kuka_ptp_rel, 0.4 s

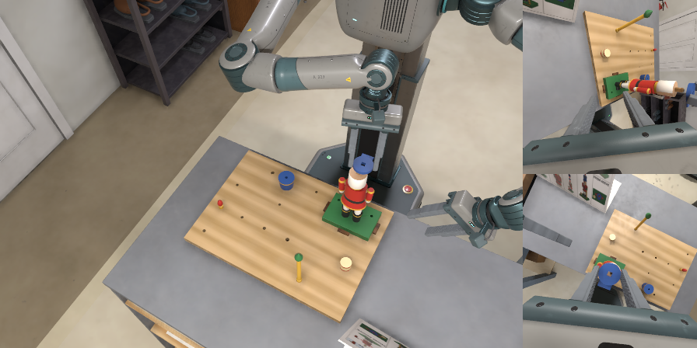R joints 82 0 -76 104 71 -104 83, 515 141 1159, 22 7 -97, 29 -96 0, 49. L joints 62 69 -75 101 116 -63 19, 538 323 1044, 0 -64 -77, 1 -77 64, 61. Torso joints 867. Base. Camera 1194 330 2101, -46 -34 -82, -51 86 -7

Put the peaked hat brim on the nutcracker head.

R: PTP_REL {A1 0.98, A2 1.04, A3 -2.94, A4 0.10, A5 0.86, A6 3.37, A7 0.50}
R: GRIP(39.1)
L: PTP_REL {A1 -0.06, A2 0.04, A3 0.01, A4 -0.07, A5 0.07, A6 0.01, A7 -0.16}
